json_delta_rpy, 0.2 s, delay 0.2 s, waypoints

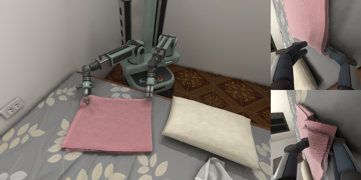R 404 -679 30, 86 -20 -47, -45 11 -88, 7, tips 0 -15 147, 12 10 147, -12 8 148. L 546 -277 44, 66 -39 -64, -55 33 -77, 47, tips 0 34 145, 12 -30 146, -12 -31 146. Camera 1068 -612 775, -63 28 -73, 39 92 1

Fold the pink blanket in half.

{"right": {"position": {"x": 0.0, "y": -0.2, "z": 0.4}, "rotation": {"roll": 0.0, "pitch": 0.0, "yaw": 0.1}, "grip": 0.00, "thumb": {"thumb_x": 0.0, "thumb_y": 13.1, "thumb_z": -5.3}, "index": {"index_x": 0.0, "index_y": -10.1, "index_z": -3.7}, "middle": {"middle_x": 0.0, "middle_y": -11.0, "middle_z": -4.7}}, "left": {"position": {"x": -39.7, "y": -1.7, "z": 8.6}, "rotation": {"roll": -0.2, "pitch": -0.3, "yaw": 0.5}, "grip": 0.36, "thumb": {"thumb_x": 0.0, "thumb_y": -2.6, "thumb_z": 0.4}, "index": {"index_x": 0.0, "index_y": -0.6, "index_z": -0.3}, "middle": {"middle_x": 0.0, "middle_y": 0.2, "middle_z": 0.1}}}
